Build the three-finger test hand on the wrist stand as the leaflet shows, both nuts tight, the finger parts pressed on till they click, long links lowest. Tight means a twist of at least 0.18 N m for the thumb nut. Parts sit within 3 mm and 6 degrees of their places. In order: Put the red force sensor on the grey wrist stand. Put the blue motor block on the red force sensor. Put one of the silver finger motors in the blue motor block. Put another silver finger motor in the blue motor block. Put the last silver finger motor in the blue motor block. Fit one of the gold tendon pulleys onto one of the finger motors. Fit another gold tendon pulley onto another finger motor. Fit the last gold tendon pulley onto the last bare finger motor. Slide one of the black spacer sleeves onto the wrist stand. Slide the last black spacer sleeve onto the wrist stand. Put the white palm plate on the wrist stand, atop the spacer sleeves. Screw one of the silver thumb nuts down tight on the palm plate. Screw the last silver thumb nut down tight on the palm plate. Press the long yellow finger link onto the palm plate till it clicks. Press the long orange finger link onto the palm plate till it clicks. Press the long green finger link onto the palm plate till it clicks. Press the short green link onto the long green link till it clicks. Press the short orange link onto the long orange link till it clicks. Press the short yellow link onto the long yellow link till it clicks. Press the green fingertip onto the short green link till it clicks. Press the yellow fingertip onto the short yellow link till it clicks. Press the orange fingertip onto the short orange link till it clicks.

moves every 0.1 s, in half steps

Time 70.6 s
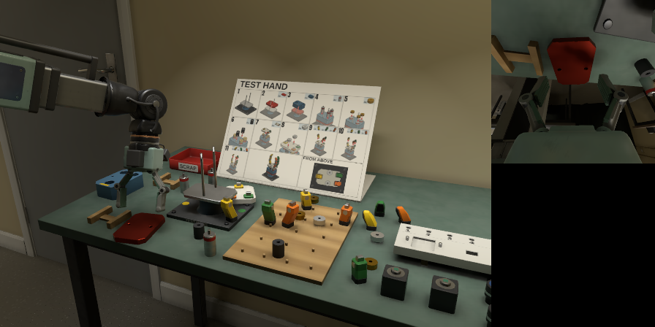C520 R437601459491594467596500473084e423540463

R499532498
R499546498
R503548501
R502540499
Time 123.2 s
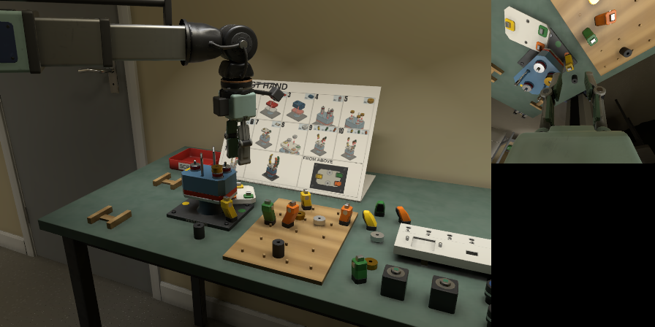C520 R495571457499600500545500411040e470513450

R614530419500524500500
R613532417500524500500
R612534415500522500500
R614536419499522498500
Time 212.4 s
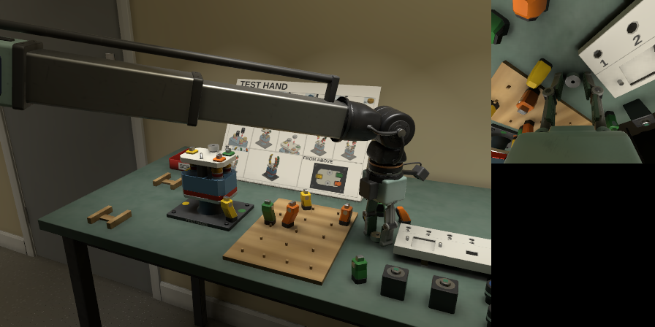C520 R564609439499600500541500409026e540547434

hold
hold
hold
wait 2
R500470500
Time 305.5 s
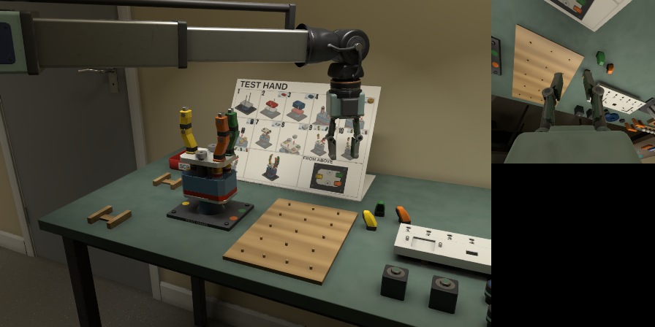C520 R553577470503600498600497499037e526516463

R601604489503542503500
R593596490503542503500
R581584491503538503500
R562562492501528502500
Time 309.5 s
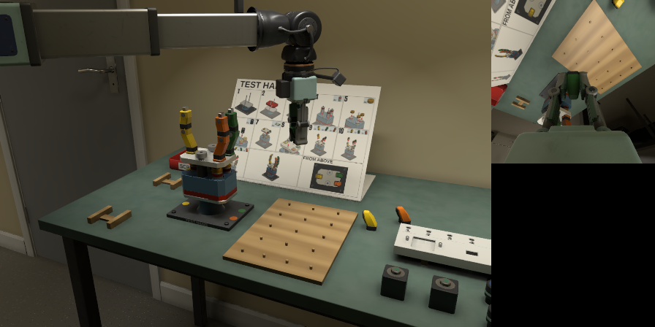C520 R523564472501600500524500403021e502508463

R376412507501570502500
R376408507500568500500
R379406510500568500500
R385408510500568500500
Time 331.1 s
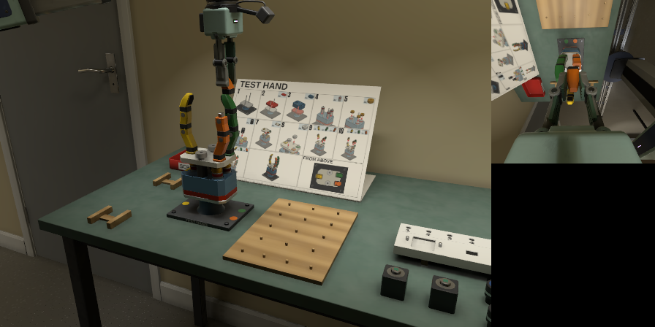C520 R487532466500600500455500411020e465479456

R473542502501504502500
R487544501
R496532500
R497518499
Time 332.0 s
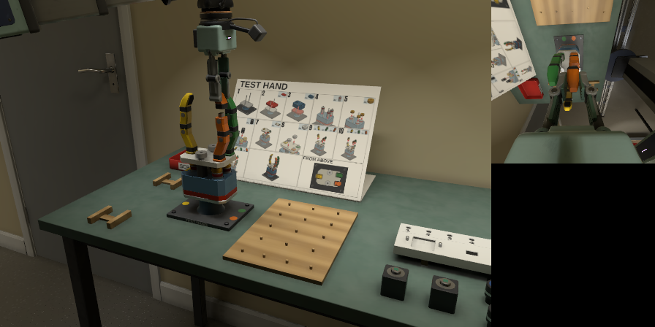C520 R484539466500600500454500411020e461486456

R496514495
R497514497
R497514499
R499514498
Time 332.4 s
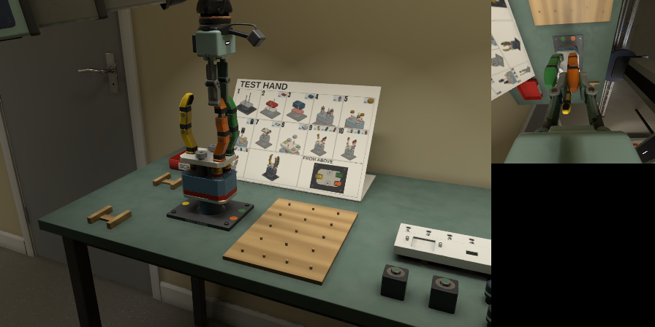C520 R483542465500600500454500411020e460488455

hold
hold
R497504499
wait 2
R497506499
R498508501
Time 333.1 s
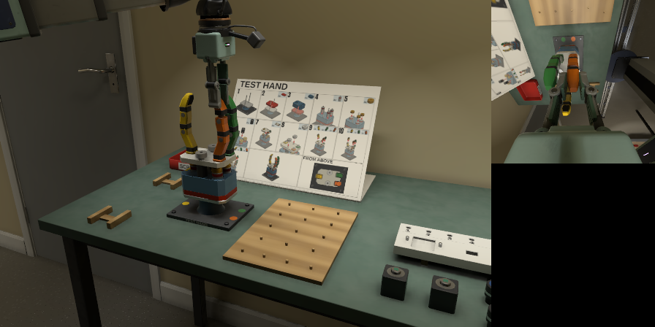C520 R483542465500600501454501411020e460489455

R497512499
R497514499
R497514499
R497514499
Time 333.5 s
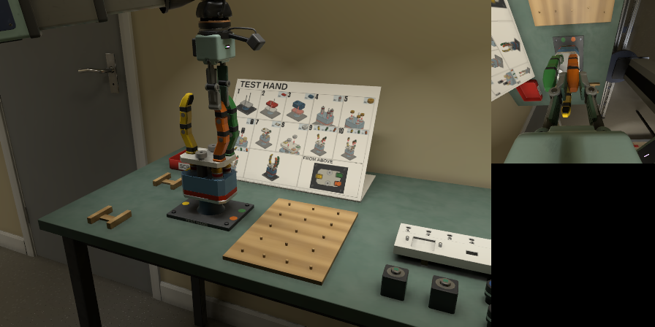C520 R483543465500600500454501411020e460489455

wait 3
R499504498
R500500500499500503515
R500500500498500501506
hold
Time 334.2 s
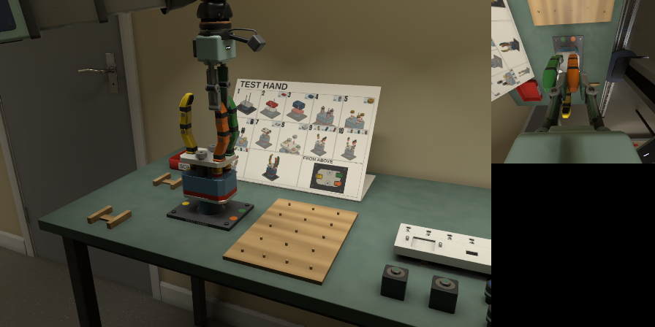C520 R484544465500600500454500411026e460490455

R500500500500500500500
hold
R500500500
hold
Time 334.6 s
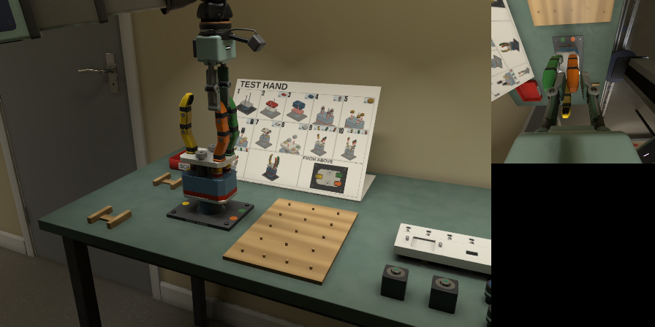C520 R483544465500600500454500411026e460490455

hold
R496468500
R490438502
R471414509
R452414515500500500540
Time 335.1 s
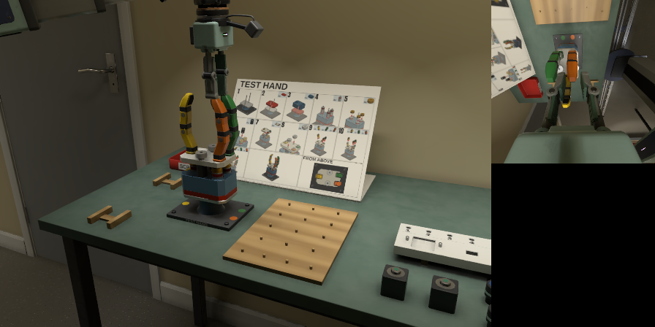C520 R482535466500600500454500411026e459483455

R435426522500500500540
R427440523500500500540
R438458519500500500540
R455474512500500500532
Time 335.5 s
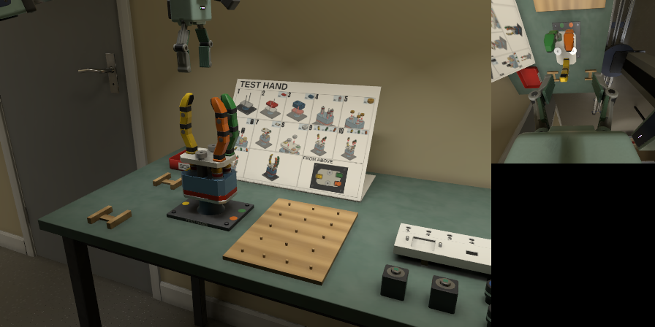C520 R471524469500600500454500411069e448473458

R476488505
hold
hold
hold
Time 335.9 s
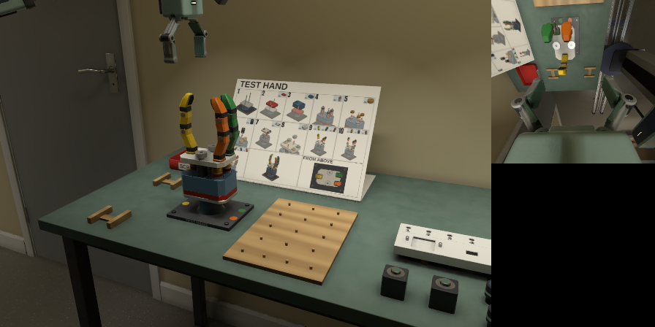C520 R468523470500600500454500411096e446472459

R500500500
hold
hold
hold
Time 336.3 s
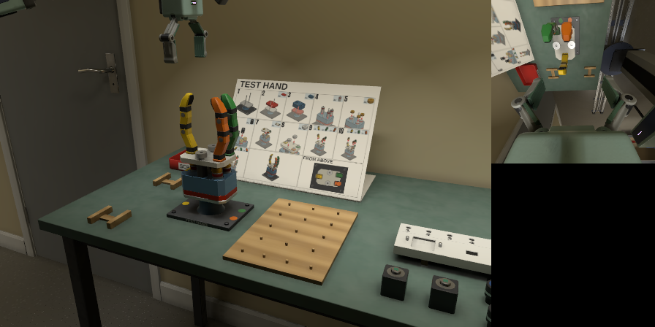C520 R468523470500600500454500411096e446472459

hold
hold
hold
hold
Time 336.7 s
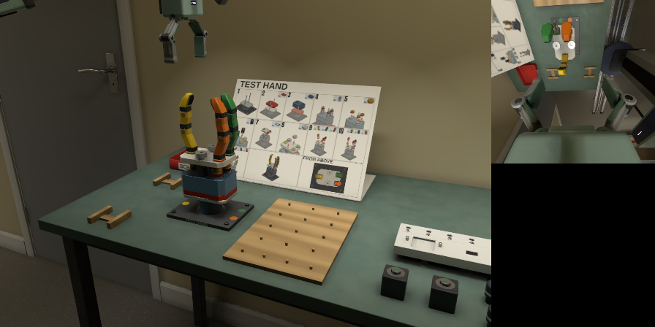C520 R468523470500600500454500411096e446472459

done
